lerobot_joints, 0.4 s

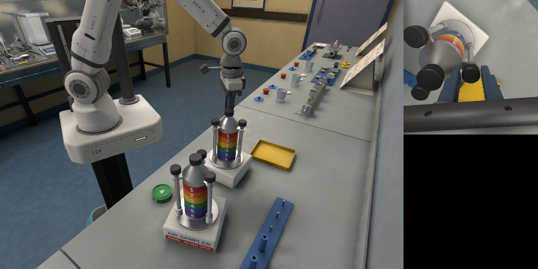R joints -56 21 111 0 47 168, 330 395 239, -1 0 -100, -92 39 1, 30. Torso joints 556. Base. Camera 895 -47 613, -72 42 -56, 51 86 0
{"j1.pos": -55.5, "j2.pos": 21.4, "j3.pos": 111.3, "j4.pos": 0.4, "j5.pos": 47.5, "j6.pos": 168.2, "grip.pos": 27, "t1.pos": 556.2, "forward.pos": 0.0, "left.pos": 0.0, "turn_left.pos": 0.0}

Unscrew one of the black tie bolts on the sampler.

{"j1.pos": -55.6, "j2.pos": 21.5, "j3.pos": 111.1, "j4.pos": 0.3, "j5.pos": 47.7, "j6.pos": 133.7, "grip.pos": 18, "t1.pos": 556.2, "forward.pos": 0.2, "left.pos": 0.0, "turn_left.pos": 0.0}
